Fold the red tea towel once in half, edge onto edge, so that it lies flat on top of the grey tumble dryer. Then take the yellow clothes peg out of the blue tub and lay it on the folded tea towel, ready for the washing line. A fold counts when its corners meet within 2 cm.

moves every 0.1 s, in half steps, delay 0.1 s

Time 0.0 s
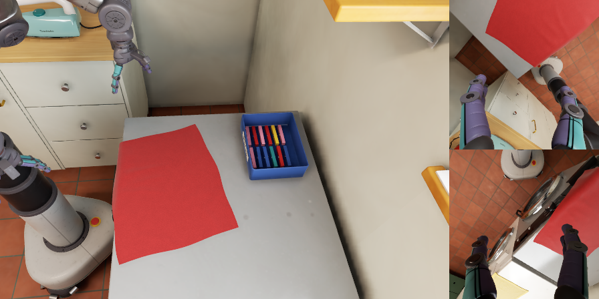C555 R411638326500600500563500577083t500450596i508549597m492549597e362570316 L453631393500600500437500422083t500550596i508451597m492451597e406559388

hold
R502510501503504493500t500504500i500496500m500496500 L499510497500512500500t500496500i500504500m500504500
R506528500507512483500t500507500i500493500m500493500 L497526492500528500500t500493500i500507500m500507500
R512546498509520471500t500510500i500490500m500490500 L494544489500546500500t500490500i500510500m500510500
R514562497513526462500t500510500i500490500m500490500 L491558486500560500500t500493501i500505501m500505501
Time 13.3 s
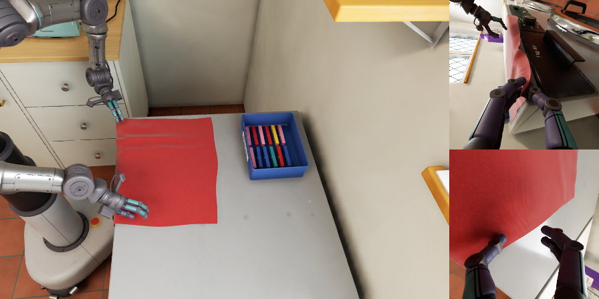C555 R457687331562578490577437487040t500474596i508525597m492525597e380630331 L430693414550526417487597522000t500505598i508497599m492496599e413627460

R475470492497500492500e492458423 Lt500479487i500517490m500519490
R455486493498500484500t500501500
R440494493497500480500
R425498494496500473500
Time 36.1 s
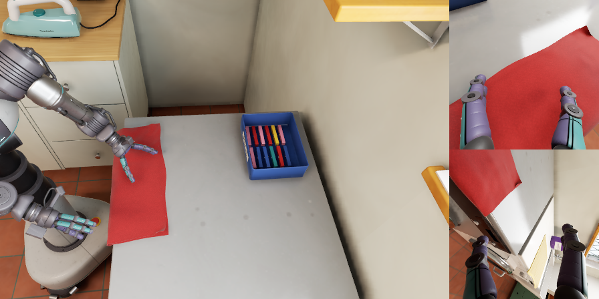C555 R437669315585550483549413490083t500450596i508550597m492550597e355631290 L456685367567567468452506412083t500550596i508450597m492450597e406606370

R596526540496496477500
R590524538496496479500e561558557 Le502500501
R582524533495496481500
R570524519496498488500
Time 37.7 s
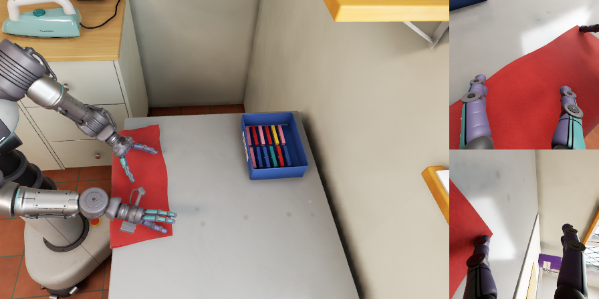C555 R477680323594531485530405495083t500452597i508550597m492550597e382654330 L455685368567567468452506412083t500550596i508450597m492450597e406606370

R488468497
R468470494
R447478492
R434484489e454480411
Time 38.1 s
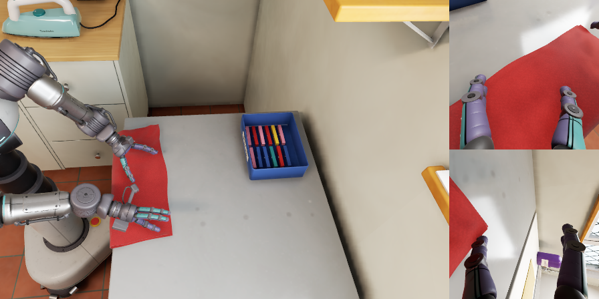C555 R472675322594531484531405495083t500450596i508550597m492550597e380648319 L456685368567567468452506412083t500550596i508450597m492450597e406606370

R429490489
R440492493
R456494497
R477498499
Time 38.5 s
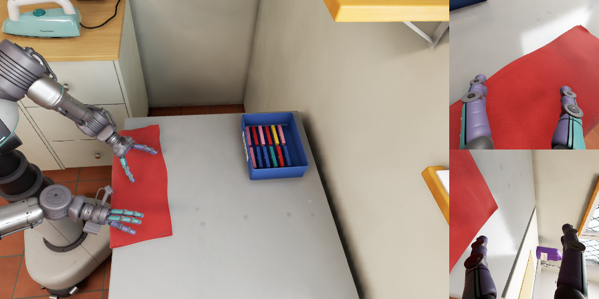C555 R458673320594531484530405495083t500450596i508550597m492550597e371644303 L455685367567567468452506412083t500550596i508450597m492450597e406606370

hold
hold
hold
R478494496 L498514499500498500500e512508498
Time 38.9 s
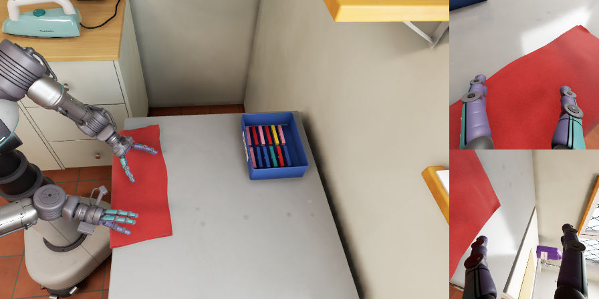C555 R457673319594531484530405495083t500450596i508550597m492550597e369644301 L456685368567567468452506412083t500550596i508450597m492450597e406606370

R456486491 L499526497498494499500e520516497
R441482487 L499528497498494499500e520520497
R431480483499500502500 L498524499499496502500e516518498
R429480478501502509500 L502514501e514508501
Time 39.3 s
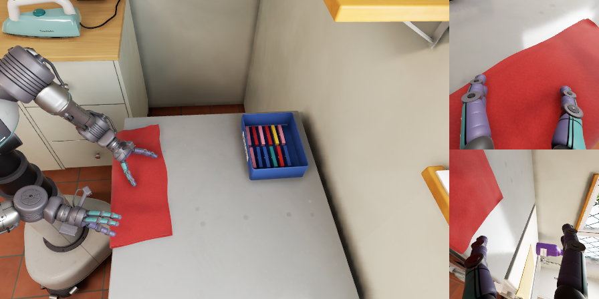C555 R447670317594531484531405495083t500450596i508550597m492550597e364641295 L455690367568567470455506411083t500550596i508450597m492450597e409609369

R431482474504504517500 L506504500500500500500e516500509
R433484473504504521500 L514502501500504500500m500501500
R437484475504504521500 L522502504500508500500
R448486479503504519500 L527502507500510500500
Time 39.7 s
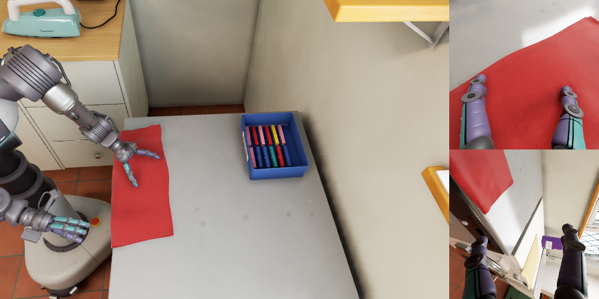C555 R432666311589543483542409492083t500449596i508550597m492550597e352633287 L457691367568567469454505411083t500551596i508450597m492450597e413610371

R462492483503504514500 L527502507500510500500m500502500
R480496490 L526502506500508500500
L522502504500506500500
L514502501500506500500t500498501
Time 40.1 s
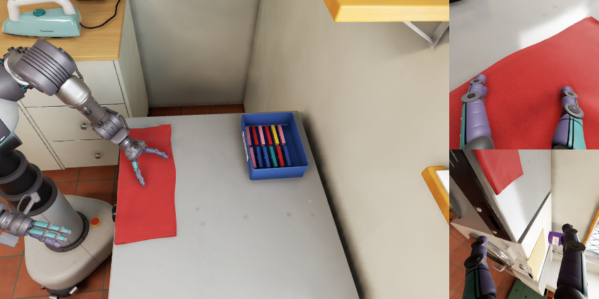C555 R425665308585550482549413490083t500449596i508550597m492550597e345628285 L463691368566566465449505414083t500551596i508450597m492451596e418610375

L508498501
L504478501t500497501m500501501
L505454504503500499500t500496501i500502500m500504501
L518444509507504492500t500495500i500505500m500506500
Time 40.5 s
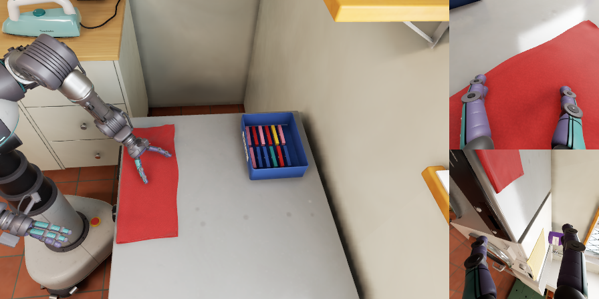C555 R425665308585550482549413490083t500449596i508550597m492550597e345628285 L464688369565566463447506415083t500549596i508451597m492451597e419608378

L536448517515508484500t500493500i500508500m500509500
L562460527525512475500t500491499i500510499m500510499e496498500
L581468534532518468500t500490500i500511500m500510500e511518489
L588472539536520463500t500492500i500511500m500511500e523528490
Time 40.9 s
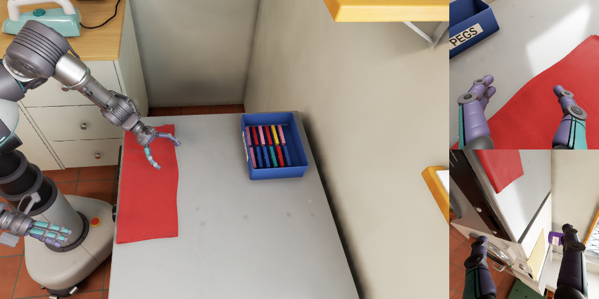C555 R425665308585550482549413490083t500449596i508550597m492550597e345628285 L474678373572562468443525422067t500540596i508461597m492462597e416603381

Re501506498 L590474540536518463500t500494500i500511500m500511500e530534495
L591480541537518467500t500495500i500511500m500512500e536538501
L594486540538518474500t500494500i500511500m500505500
L595498538539514494500t500493500i500505500m500505500
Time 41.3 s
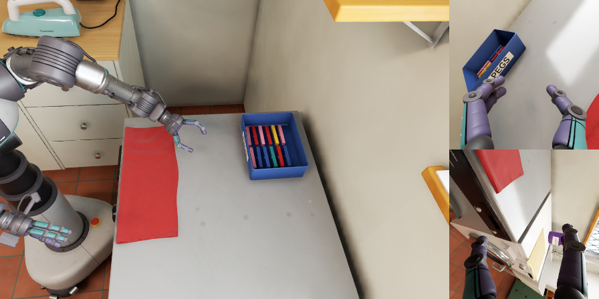C555 R425665308585550482549413490083t500449596i508550597m492550597e345628285 L494673382581551472443559442047t500532597i508474597m492475597e422610380

L588508537539510509500t500492500i500505500m500504500
L564506530530504510500t500492500
L538504517519502507500t500496499i500507499m500507499
L526502510513502505500i500501500m500501500
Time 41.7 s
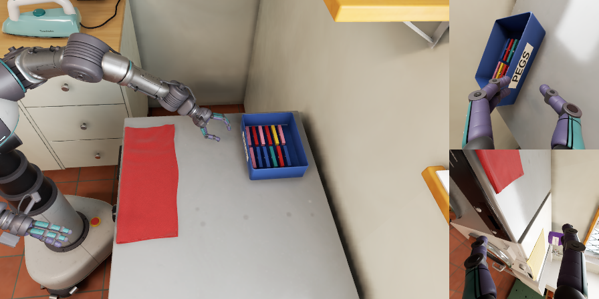C555 R425665308585550482549413490083t500449596i508550597m492550597e344628285 L510674390577560481438568462033t500524597i508479597m492479597e432615390

L524502510511502504500t500498500i500501500m500501500e519510544
L526502510511502504500t500498500i500498500m500498500
L528502516512502503500
L528502516514502503500m500499500
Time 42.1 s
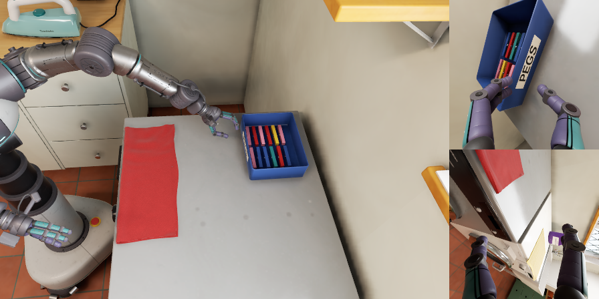C555 R425665308585550482549413490083t500449596i508550597m492550597e344628285 L516675393575564486435569468030t500521596i508481597m492481597e436618399

L534504511514502508500
L533506509514502508500
L517506505510502506500
hold
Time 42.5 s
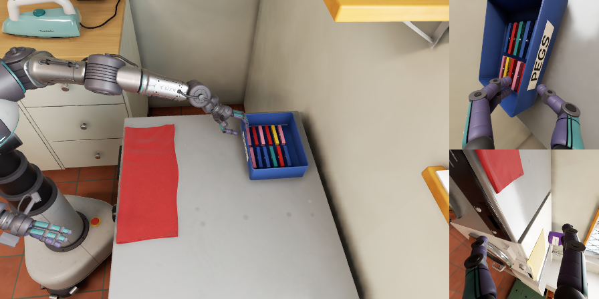C555 R425665308585550482549413490083t500449596i508550597m492550597e344628285 L523676395572569492431569477030t500521596i508480597m492480597e438630394

hold
hold
L513510501
L522520500499500497500
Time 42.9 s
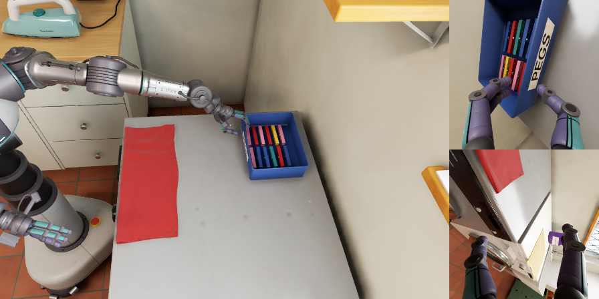C555 R425665308585550482549413490083t500449596i508550597m492550597e344628285 L523676395571570492431568478030t500521596i508480597m492480597e439631394

L517526500
L506524500
L502514501
L500504500
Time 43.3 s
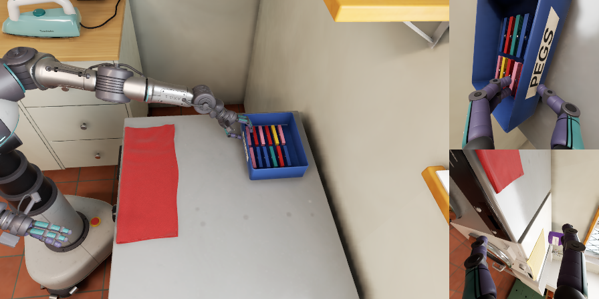C555 R425665308585550482549413490083t500449596i508550597m492550597e344628285 L526682395572569492431569478030t500521596i508480597m492480597e441640397

hold
Lt500498500i500502500m500501500
Lt500495500i500505500m500505500
Lt500495500
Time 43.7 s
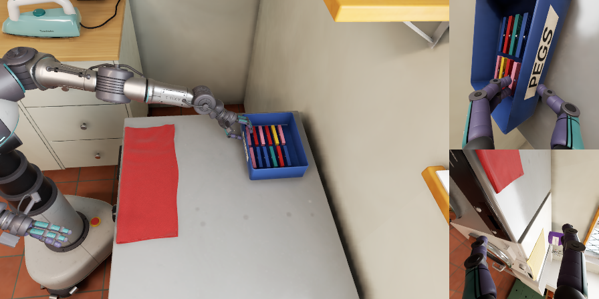C555 R425665308585550482549413490083t500449596i508550597m492550597e344628285 L526682395572569492431569477028t500520596i508481597m492480597e441640397

Lt500495500i500505500m500505500
Lt500495500i500505500m500505500
Lt500495500i500505500m500505500
Lt500495500i500505500m500505500
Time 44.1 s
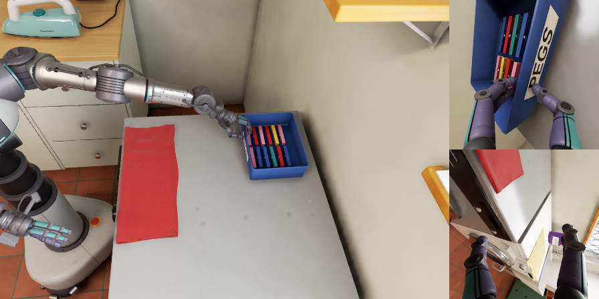C555 R425665308585550482549413490083t500449596i508550597m492550597e344628285 L526682395572569492431569477016t500514596i508487597m492486597e441640397

Lt500495500i500505500m500505500
Lt500499500i500505500m500505500
Lt500501500i500505500m500505500
Li500505500m500505500
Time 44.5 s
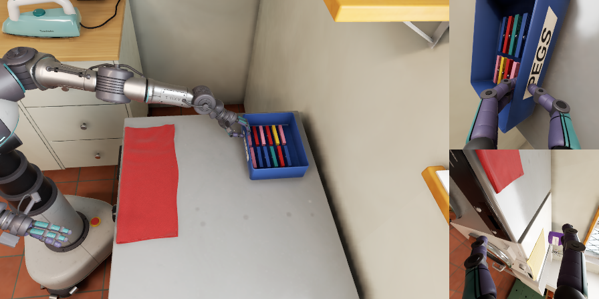C555 R425665308585550482549413490083t500449596i508550597m492550597e344628285 L526682395572569492431569477007t500510596i508492597m492492597e441640397

Li500506500m500505500
Lt500499500i500504500
Lt500494498i500503498m500503498
Lt500490496i500506496m500506496
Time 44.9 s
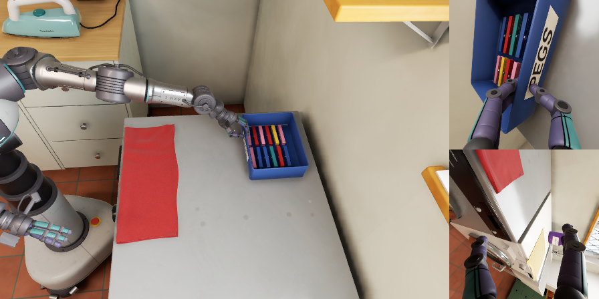C555 R425665308585550482549413490083t500449596i508550597m492550597e344628285 L526682395572569492431569477005t500511596i508495598m492495598e441640397

Lt500488494i500508495m500508495
L497498501t500490495
L483496506t500490496i500508496
L461496510
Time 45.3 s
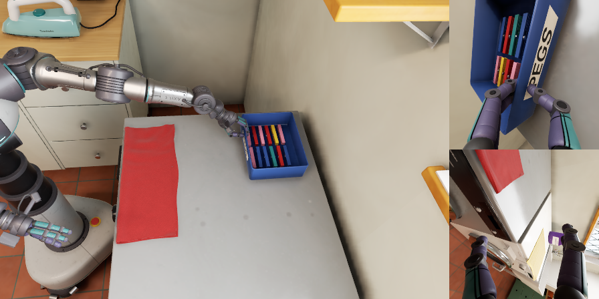C555 R425665308585550482549413490083t500449596i508550597m492550597e344628285 L526682396572569492431569477002t500509595i508496597m492495596e441640397

L443498514
L432504520502498501500e488402558
L433508516503498503500e494422618
L442500505501502503500e494458629
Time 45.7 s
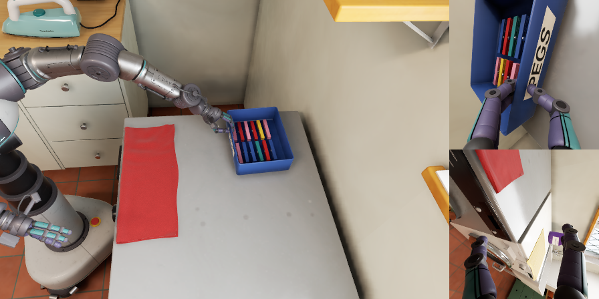C555 R425665308585550482549413490083t500449596i508550597m492550597e344628285 L513682399572569493431569476002t500508595i508495597m492495596e438622400

L451496504501504498500t500493497i500511495m500509496e489484603
R500500500 L445498508e484490584
L433498512e479490575
L429498517e475492568
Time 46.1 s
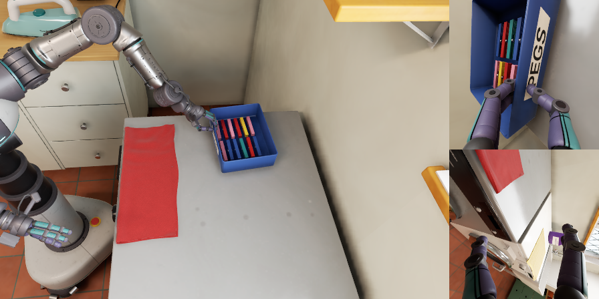C555 R425665308585550482549413490083t500449596i508550597m492550597e344628285 L501682400571570492431569478002t500508595i508495597m492496596e435616423

L429500517e474494559
L430500513e476494551
L437500512t500491496m500507497e478490534
L451500510e480490522
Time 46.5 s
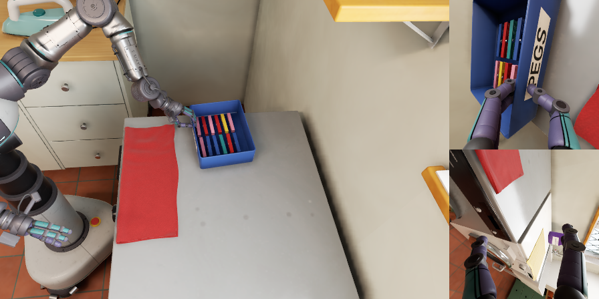C555 R425665308585550482549413490083t500449596i508550597m492550597e345628285 L486682403572569492431569478002t500508595i508495597m492496596e429614436

L464500509e485494516
L481500505e492496510
L493500501e499498504
hold
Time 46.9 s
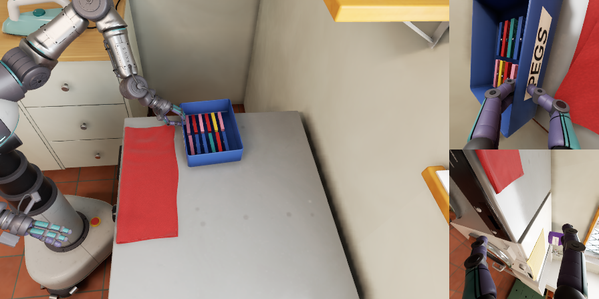C555 R425665308585550482549413490083t500449596i508550597m492550597e345628285 L479682404571569492431569478002t500508595i508495597m492496596e426613440

hold
Lt500494497i500508496m500505498
Lt500498499i500503499m500502499
Lt500501500i500499500m500499500
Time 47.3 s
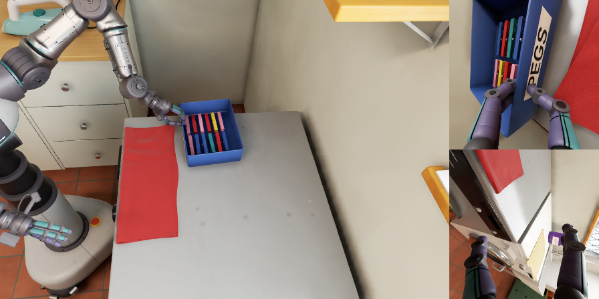C555 R425665308585550482549413490083t500449596i508550597m492550597e345628285 L479682404571570492431569478002t500508595i508495597m492495596e426613440

hold
Lt500501500i500499500m500499500
Lt500501500i500499500m500499500
Lt500503500i500497499m500497499
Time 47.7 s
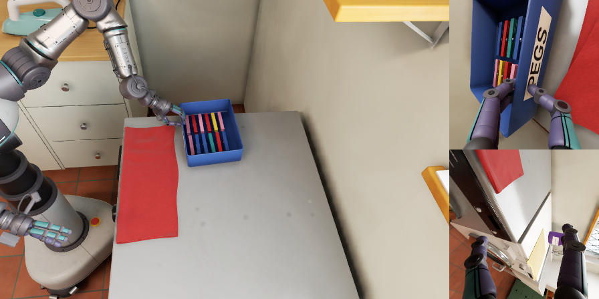C555 R425665308585550482549413490083t500449596i508550597m492550597e345628285 L479682404572569492431569478005t500510595i508493597m492494597e426613440

Lt500508501i500492500m500492500
hold
Lt500504501i500495500
L500494500t500501500
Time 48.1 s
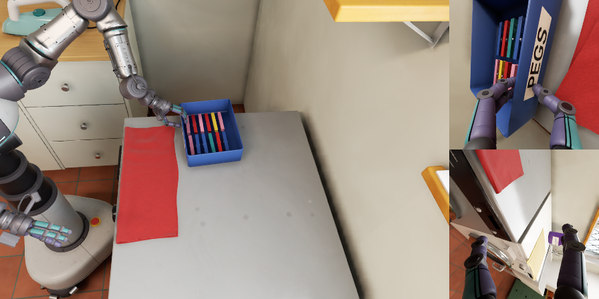C555 R425665308585550482549413490083t500449596i508550597m492550597e345628285 L479682404572569492431569478018t500516596i508487597m492487597e426613440

L497474501499500502500t500499500
L499452502501500509500t500498500i500503500m500502500
L510450508503500520500t500497500i500501500m500501500e470422430
L523460513504498527500t500495499i500504499m500504499e475420369
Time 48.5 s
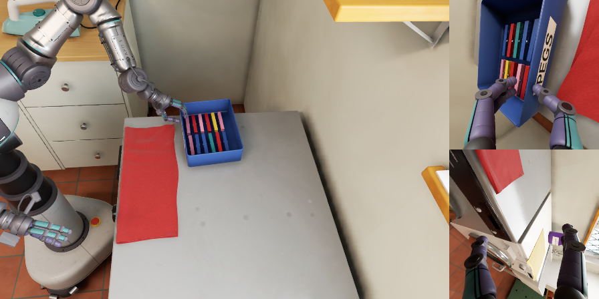C555 R425665308585550482549413490083t500449596i508550597m492550597e345628285 L479676405568573492427565478018t500516596i508487597m492487597e423607437

L535474514503496525500t500499500i500502500m500501500e489452306
L543482506500500517500t500499500i500502500m500501500e508506303
L541490499500502517500t500495498i500504499m500504499e520544359
L538496502501502520500t500499500i500501500m500501500
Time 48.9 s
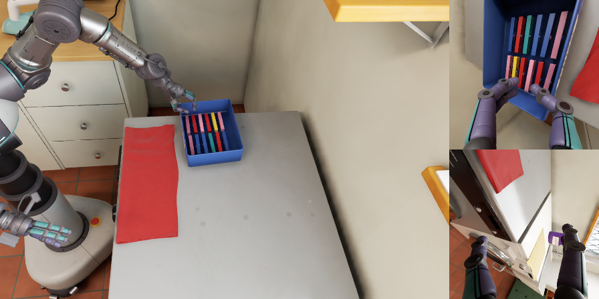C555 R425665308585550482549413490083t500449596i508550597m492550597e345628285 L487671408555583494418553479013t500513596i508489597m492488596e422598403

L535500510501500524500i500499500
L540502512502500527500
L549506513503500531500
L552508514504500534500
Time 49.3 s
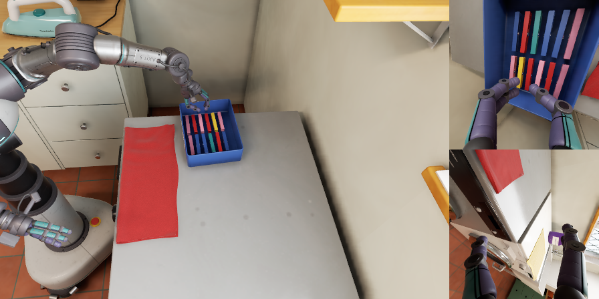C555 R425665308585550482549413490083t500449596i508550597m492550597e345628285 L496671410539592495409537479011t500512596i508489597m492490596e429610392

L540522514504500527500
L526540510503500519500
L516550504502500512500e523572524
L507548499500500506500e512558507
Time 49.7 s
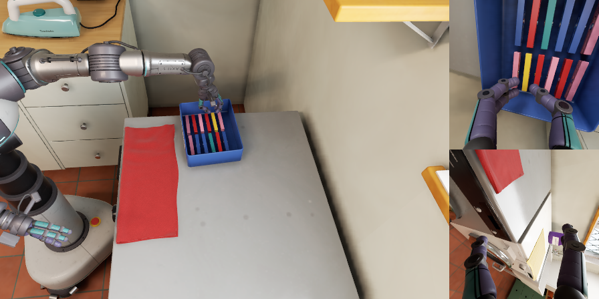C555 R425665308585550482549413490083t500449596i508550597m492550597e345628285 L503678413521598498404520479012t500512596i508489597m492489596e440627401

L501532496e503532497
L498512499500502500500
hold
L500498500500500500500
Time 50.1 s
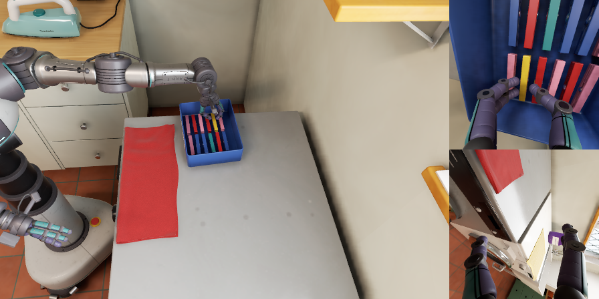C555 R425665308585550482549413490083t500449596i508550597m492550597e345628285 L503684412518598498404518480012t500512596i508489597m492489596e441635401

hold
hold
L500508500499504497500
L502518501500506496500
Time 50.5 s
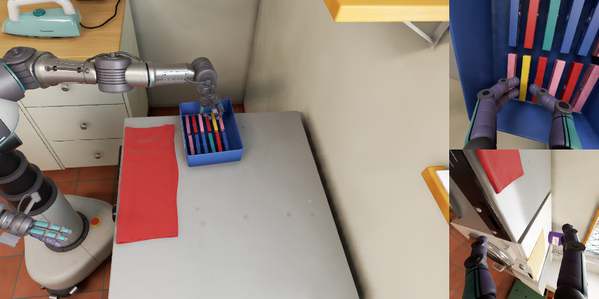C555 R425665308585550482549413490083t500449596i508550597m492550597e345628285 L503684412519598498404518480012t500512596i508489597m492489596e441635401

L502518501
L502516501499502497500
L504514500
L503514499500500500500
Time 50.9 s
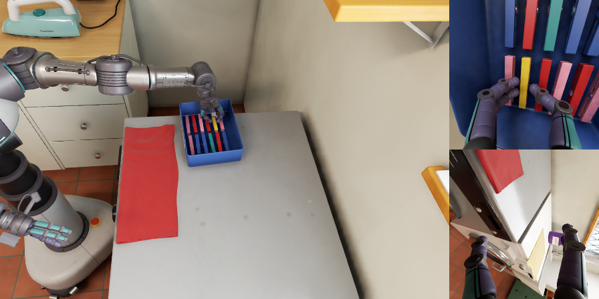C555 R425665308585550482549413490083t500449596i508550597m492550597e345628285 L504688412521598497404520483011t500512596i508489597m492489596e441636401

hold
hold
Lt500499500i500502500m500501500
Lt500496500i500505500m500504500
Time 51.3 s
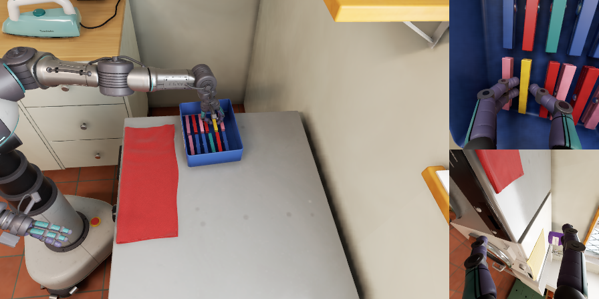C555 R425665308585550482549413490083t500449596i508550597m492550597e345628285 L504689412521598497404520483012t500512596i508489597m492489596e442638402

hold
Li500505500m500504500
Lt500498499i500502499m500501499
Lt500493497i500505497m500504498
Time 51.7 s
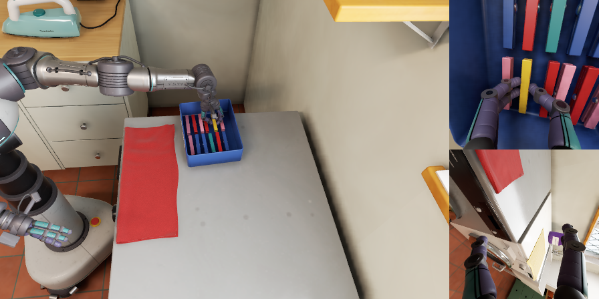C555 R425665308585550482549413490083t500449596i508550597m492550597e345628285 L504689412521598497404520483008t500510596i508491598m492491597e442638402

Lt500489495i500508496m500507497
Lt500489495m500508497
L500498500i500508497
L500488500
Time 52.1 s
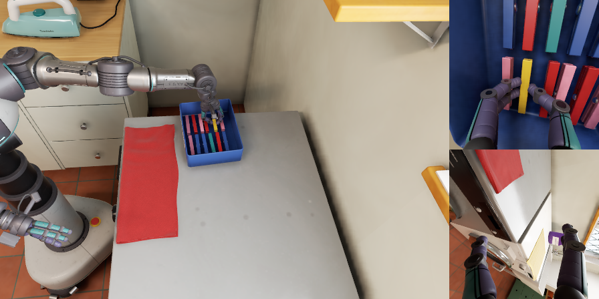C555 R425665308585550482549413490083t500449596i508550597m492550597e345628285 L504689412521598497404520483006t500509596i508492596m492492596e442638402

L499476502
L499466502
L497458501
L496448500
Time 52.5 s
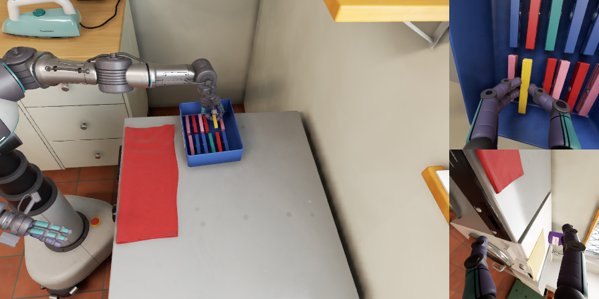C555 R425665308585550482549413490083t500449596i508550597m492550597e345628285 L504684413521598497404520483006t500509596i508492596m492492596e441636402

L496440500
L496446500
L497460501
L498480499
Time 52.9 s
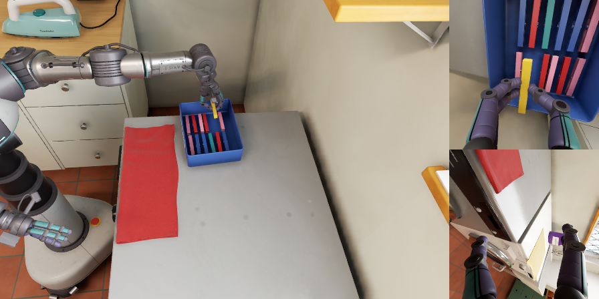C555 R425665308585550482549413490083t500449596i508550597m492550597e345628285 L503672413521598497404520483006t500509596i508492596m492492596e440629401

hold
hold
hold
L487500488499500502500
